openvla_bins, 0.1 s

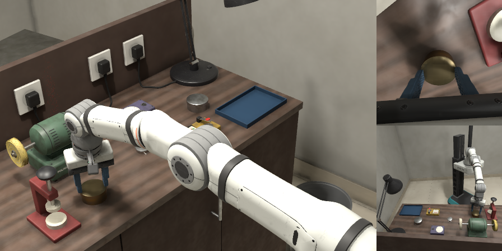R -242 148 1439, -3 73 68, -93 22 -29, 56. Camera 1763, -3 -83 -56

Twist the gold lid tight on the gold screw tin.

128 128 128 128 128 128 130
